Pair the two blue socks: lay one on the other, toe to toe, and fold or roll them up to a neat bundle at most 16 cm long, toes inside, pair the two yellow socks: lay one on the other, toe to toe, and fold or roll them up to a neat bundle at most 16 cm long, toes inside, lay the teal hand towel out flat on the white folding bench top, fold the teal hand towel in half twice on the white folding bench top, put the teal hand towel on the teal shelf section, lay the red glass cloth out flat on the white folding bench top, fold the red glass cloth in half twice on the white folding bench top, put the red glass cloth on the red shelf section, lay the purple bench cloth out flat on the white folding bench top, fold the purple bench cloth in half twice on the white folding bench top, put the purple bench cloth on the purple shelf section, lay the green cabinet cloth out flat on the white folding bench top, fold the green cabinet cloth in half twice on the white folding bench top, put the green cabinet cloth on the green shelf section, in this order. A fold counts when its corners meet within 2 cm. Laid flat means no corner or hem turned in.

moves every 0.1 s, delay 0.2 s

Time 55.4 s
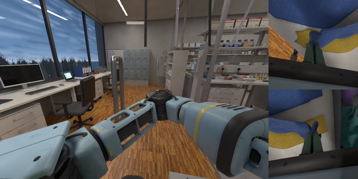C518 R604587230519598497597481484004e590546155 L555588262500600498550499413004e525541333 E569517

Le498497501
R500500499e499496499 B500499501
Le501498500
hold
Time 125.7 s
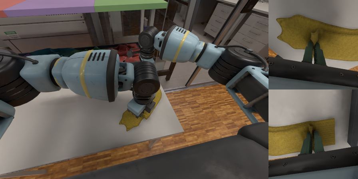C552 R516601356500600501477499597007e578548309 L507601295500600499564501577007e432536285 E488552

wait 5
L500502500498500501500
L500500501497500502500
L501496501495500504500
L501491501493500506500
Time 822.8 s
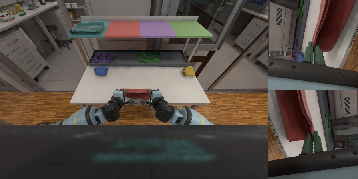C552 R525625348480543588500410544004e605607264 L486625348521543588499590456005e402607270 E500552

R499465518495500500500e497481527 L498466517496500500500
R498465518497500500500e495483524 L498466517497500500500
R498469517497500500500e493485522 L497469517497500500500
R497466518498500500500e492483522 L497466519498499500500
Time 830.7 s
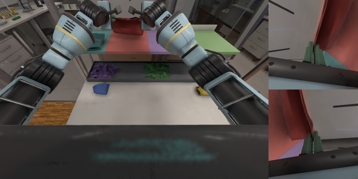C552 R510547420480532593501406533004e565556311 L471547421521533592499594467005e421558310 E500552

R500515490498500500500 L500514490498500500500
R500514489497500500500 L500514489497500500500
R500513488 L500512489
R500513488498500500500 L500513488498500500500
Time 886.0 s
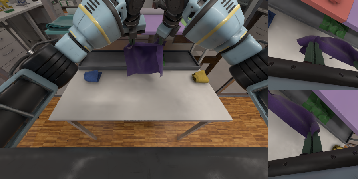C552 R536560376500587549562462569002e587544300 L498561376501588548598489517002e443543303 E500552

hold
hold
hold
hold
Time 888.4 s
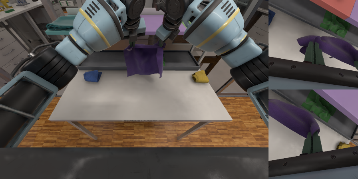C552 R536563374500587549573466560002e588545299 L498563374501588548598490516002e442545304 E500552

R503514490500517509500 L498513490500501502500
R502514489500516508500 L498514490
R502514488499515508500 L498514490
R501513489499513507500 L498513490500500501500
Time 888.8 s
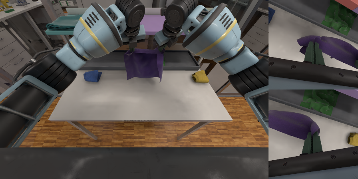C552 R537568370500587549588477541002e590551298 L497568370501588548599491515002e439550303 E500552

R500512489500511505500 L498512490500501501500
R498513488500510505500 L496513488e489508499
R496513487499509505500 L495514487
R495513487499509505500 L494514486499501501500
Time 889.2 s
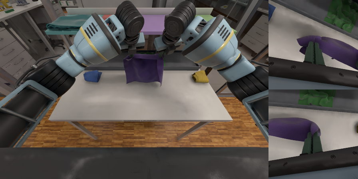C552 R536574365501587549596486524002e592556297 L497573366500588548599492514002e436554303 E500552

R494514486499509504500 L493514486
R494514485500508504500e502509497 L493514485
R494514485500507504500 L494515484499500500500
R496514484499507504500 L495514484499501501500
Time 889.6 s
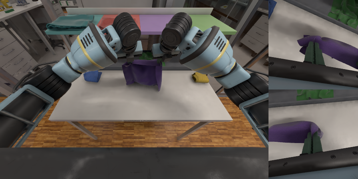C552 R534580359501588548599493511002e593562295 L494579360500588548599493513002e430559302 E500552

R497514484499507503500 L495514485
R498512485499506503500 L497513485
R499513485499505503500 L498513485499500500500
R500512485500505502500 L499512485499501501500
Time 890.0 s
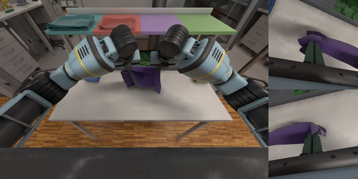C552 R532585353501588547600498501002e594567293 L492585353500588547599493512002e426564300 E500552

R500512485500505502500 L499512485
R500512484499505502500 L499512485
R500512484499505502500 L500512484
R501512484500505502500 L500512484499501501500
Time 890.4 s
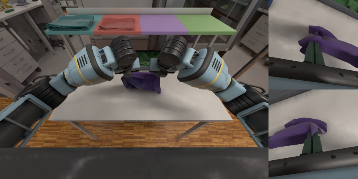C552 R532591346501588547600502494002e596572291 L492591347500589546599494511002e423569298 E500552

R501511484500505502500 L500512484e495505497
R500512484499504502500e506507494 L500511484
R500511484499504502500e508501495 L500511484500501501500
R500511484499503502500e509498496 L500512484e494502498
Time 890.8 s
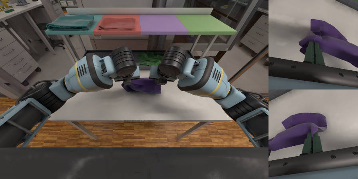C552 R532596339501588547599506487002e597576288 L492596340500589546599495510002e421572297 E500552

R500511484500503502500e508501496 L500511484e493496500
R500512484500503501500 L500511484499501500500e494499499
R500511485 L500511485
R500511486499501500500 L500511486499501501500
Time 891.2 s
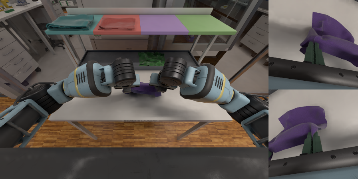C552 R532601332501589546598509482002e601577286 L492601333500589546600496508002e419573296 E500552

R501512487 L499511486
R501511487 L500510487
R500510487 L500510487500501501500
R500510487 L499511488499501501500
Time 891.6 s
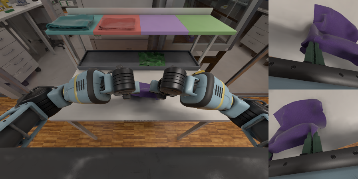C552 R532605326501589545598509481002e602580283 L492605326500589545600496507002e418576294 E500552

R500511488 L499510488
R500511488499500500500 L499511488500501501500
R500510489 L500510489500501501500
R500510488 L500510489
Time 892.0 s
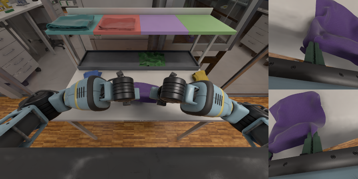C552 R532610321501589545598509481002e603583281 L492610321500590544600497506002e417579293 E500552

R500510488 L500509489499501500500
R500510489 L499510489
R500510489 L499510489500501501500
R500509489499500500500 L500510489e499503498
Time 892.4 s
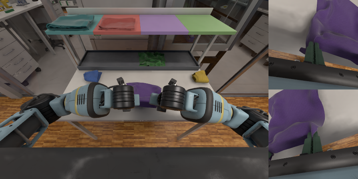C552 R532614316501589545598509481002e604586278 L492614316501590544600497504002e417582291 E500552

R500509490 L500509489500501501500
R500508490 L500509490
R500508489 L500509490499501501500
R500508489 L500509489
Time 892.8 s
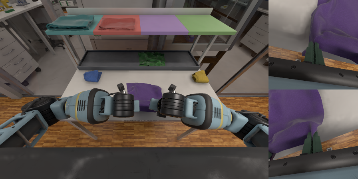C552 R532618311501590544598508481002e605588276 L491618312500590544600499503002e416584290 E500552

R501509489499500500500e503502497 L500510488
R501509488 L500511488499501500500
R500508488499499500500 L500511489
R500508489499499499500 L500510489499501501500
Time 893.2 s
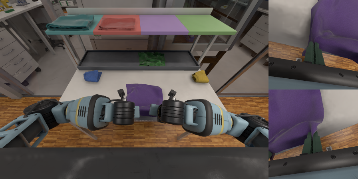C552 R532622306501590543598508481002e606590274 L492622307500590543600499502002e416586288 E500552

R500508489499499499500 L500509489
R500507490 L500508490
R500506492500499499500 L500507492500501500500
R500504494 L500505494
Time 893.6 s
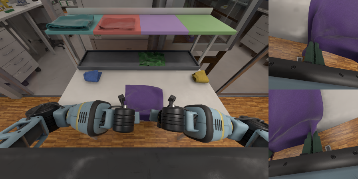C552 R532625301501591542598507482002e606592272 L492626302500591542600500501002e416589286 E500552

R500502496 L500504496
hold
R500501500
hold
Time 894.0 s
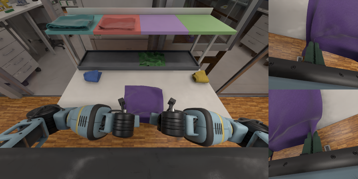C552 R532627299501591542598506483002e606593270 L492629300500591542600500500002e416591285 E500552

hold
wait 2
R500500500500500500515 L500500500500500501515
R500500500500499501511 L500500500500501501512
L499500500499501500500
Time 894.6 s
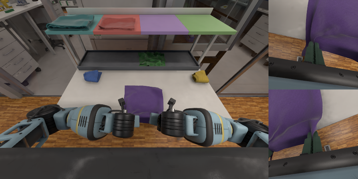C552 R532627299501591542598507483004e606593270 L492629300500591542600500500002e416591285 E500552

R501500499500500500506 L499500499499500500506
R501500499500500500500 L499500499
R501501499500500500508 L499500499500500500510
L499500499
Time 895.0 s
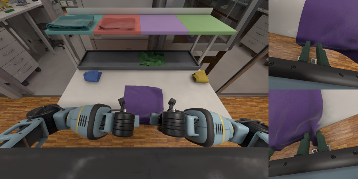C552 R532627299500591542598507484020e607593270 L491628300500591541600501499020e416591285 E500552

R501500499500499500508 L499500499500500500508e499497502
R501498499 L499498498
R501497499500499500509 L499496498500500500508
R502496499500498499500 L499496498
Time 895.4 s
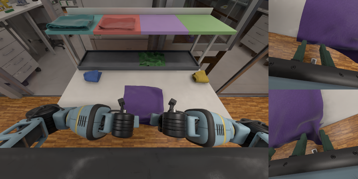C552 R532627299500591542599507484036e607593270 L491628299500591542600501499036e416591285 E500552

R502495499500497499500 L498495499500501500500
R501495500500496498500 L497494500500502501500
R500494501499494497500 L495493502499504502500
R499494502499490496500 L493492503499508503500
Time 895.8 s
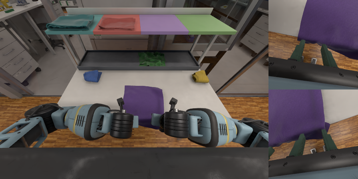C552 R533625298500591542599506488045e608592270 L490626298500591541600501498044e415590285 E500552

R499493504499486494503 L491491504498512505503
R499493505498484493500e501485512 L490491505498514506500
R499493506498483493494 L489491506498515507494
R500493506498484493500 L489492505498515507500
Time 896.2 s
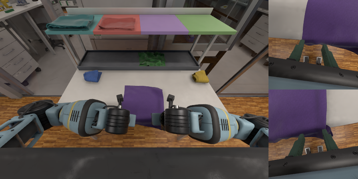C552 R533622299499591541600499505048e608589272 L487623300500592539599506484047e412586287 E500552

R500494505498486494496 L491493505498514506493
R499496503498489495500 L494494504499510504500
R500497502499493496500 L496496503499506503500
L497499501499503502500
